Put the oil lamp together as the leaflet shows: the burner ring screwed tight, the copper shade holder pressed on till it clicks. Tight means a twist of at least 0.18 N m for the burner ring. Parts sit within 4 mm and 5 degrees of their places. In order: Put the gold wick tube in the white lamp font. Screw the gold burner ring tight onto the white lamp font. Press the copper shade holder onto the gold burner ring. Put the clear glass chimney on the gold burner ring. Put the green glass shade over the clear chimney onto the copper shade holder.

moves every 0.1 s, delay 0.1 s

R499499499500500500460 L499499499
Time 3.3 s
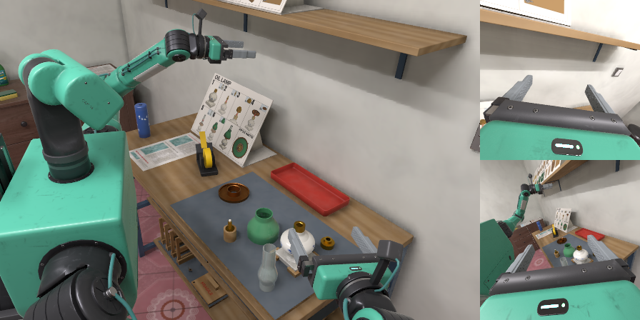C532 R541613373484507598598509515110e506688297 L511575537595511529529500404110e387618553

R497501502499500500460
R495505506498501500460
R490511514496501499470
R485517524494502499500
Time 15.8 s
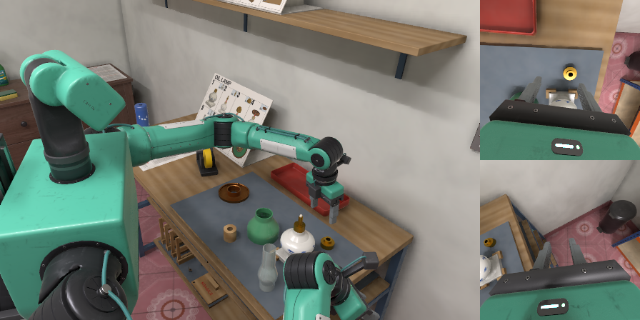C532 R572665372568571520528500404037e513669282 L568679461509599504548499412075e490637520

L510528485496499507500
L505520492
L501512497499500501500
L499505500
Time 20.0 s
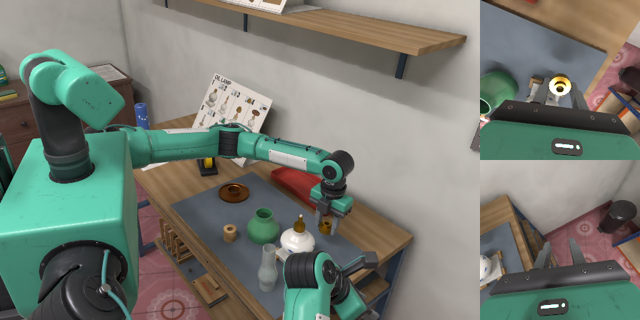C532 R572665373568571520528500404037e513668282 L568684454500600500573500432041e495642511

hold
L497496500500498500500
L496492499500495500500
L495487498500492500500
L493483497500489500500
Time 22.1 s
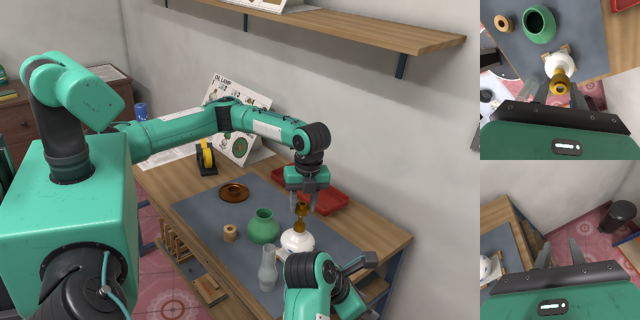C532 R572665373568571520528500404037e513669283 L546658443500600500600500507041e493622518

hold
hold
L499501500
L499504500
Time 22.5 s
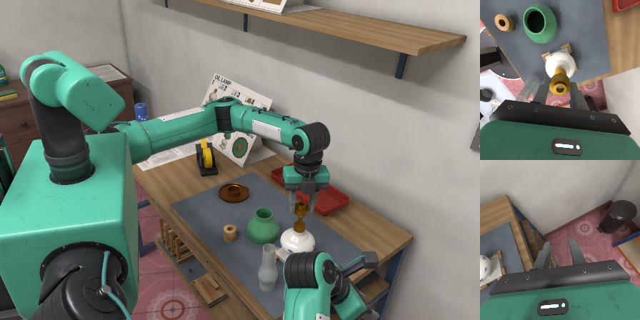C532 R572665373568571520528500404037e513669283 L546658443500600500600500507041e493622518

L499507500
L499510500
L499512500
L499512500
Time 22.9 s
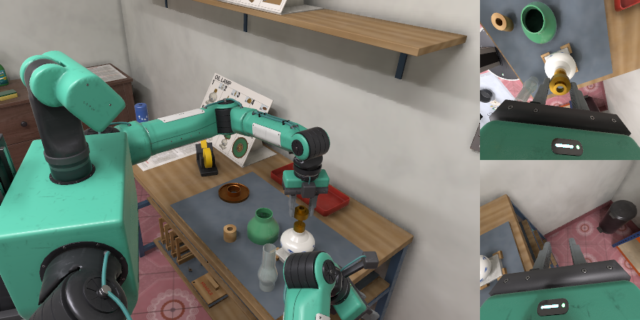C532 R572665373568571520528500404037e513669283 L546662443500600500600500507041e493624518

L499512500
L499513500
L498512500
L498511500
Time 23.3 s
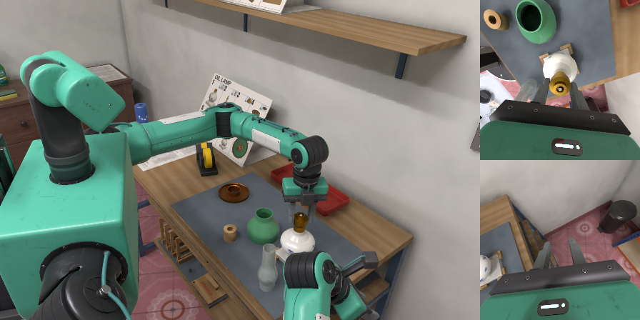C532 R572665373568571520528500404037e513669283 L546668443500600500600500507041e493627518

L499508500
L499505500500503500500
L499502500500522500500
L499502500500543500500
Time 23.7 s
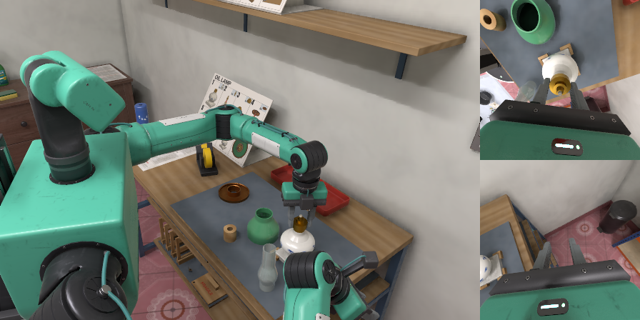C532 R572665373568571520528500404037e513669283 L546671443500600500600500502041e492629518

L499502500500552500500e501496499
L499502500500555500500
L499501500500555500500
L499501500500555500500
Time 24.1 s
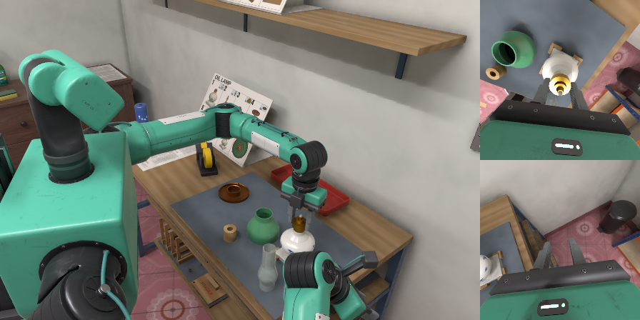C532 R572665373568571520528500404037e513669282 L546671443500600500574500433041e492627519

L500501500500555500500
L500501500500555500500e501497499
L500501499500555500500
L500501499499555500500
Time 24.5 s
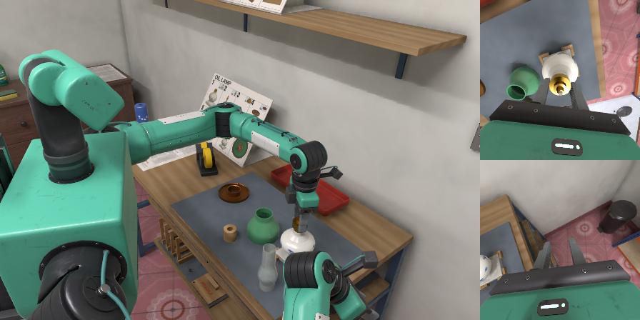C532 R572665373568571520528500404037e513669282 L546671443500600500504500400041e492627519

L500501499499555500500
L499501499499552500500
L499501499499533500500
hold
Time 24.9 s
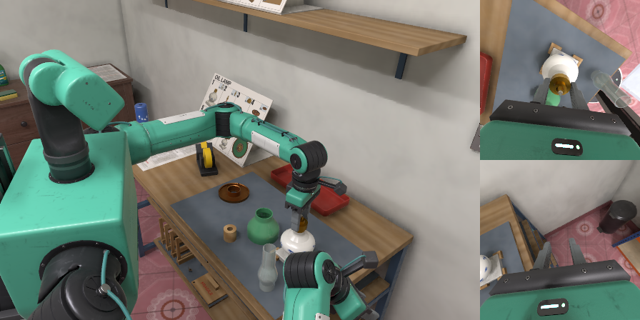C532 R572665373568571520528500404037e513669282 L546671443500600500435500424041e492627519

hold
hold
L499501498500501500514
L499501498500501500511
hold
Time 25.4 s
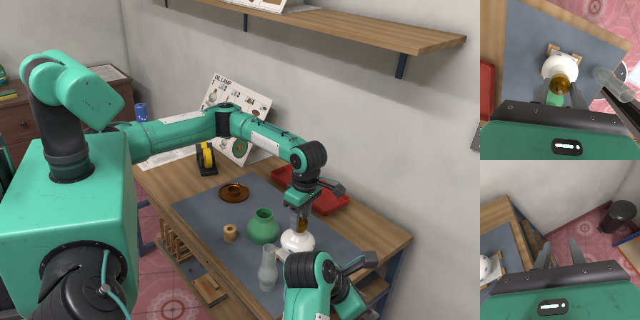C532 R572665373568571520528500404037e513669282 L546671443500600500431501427045e492627519

hold
L499499500499488500500e501497499
L499499501500467500500
L499499501500452500500
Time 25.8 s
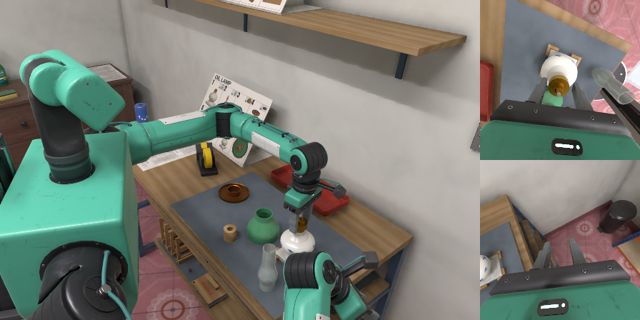C532 R572665372568571520528500404037e513669282 L546671443500600500436500423052e492626519

L499499500500448500500
L499499500500447500500
L499499500501447500500e500500500
L499499500501446500500
